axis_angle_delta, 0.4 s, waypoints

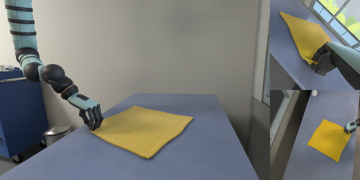R 268 5 755, 0 0 -100, 97 26 0, 7, tips 16 39 121, 22 60 124, 5 62 124, -12 62 122, -31 62 110. Base. Camera 642 -439 993, -37 91 -19, 93 37 -7

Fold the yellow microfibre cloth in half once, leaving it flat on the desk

position: 0.5 0.1 0.0; rotation: 0.17 0.95 -0.27 0.2; gripper: 0.0; thumb: 0.0 0.3 -0.1; index: 0.0 -0.3 -0.1; middle: 0.0 -0.2 0.0; ring: 0.0 -0.3 0.0; little: 0.1 -0.3 0.0
